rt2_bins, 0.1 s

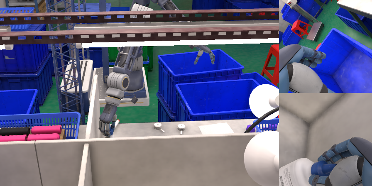R 97 -651 164, 0 0 -100, -50 -87 0, 23, tips 13 21 104, 17 56 106, 3 56 105, -10 49 102. L 616 -108 240, 0 0 -100, -100 0 0, 81, tips 13 10 103, 18 -89 104, 3 -89 105, -11 -90 102. Camera 158 -1863 980, 5 88 -46, 100 -6 -1

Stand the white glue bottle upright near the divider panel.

0 128 129 128 128 128 128 230 128 128 128 128 128 128 128 128 128 128 128 128 128 128 128 128 128 128 0 128 128 128 128 128 128 128 128 128 128 128 128
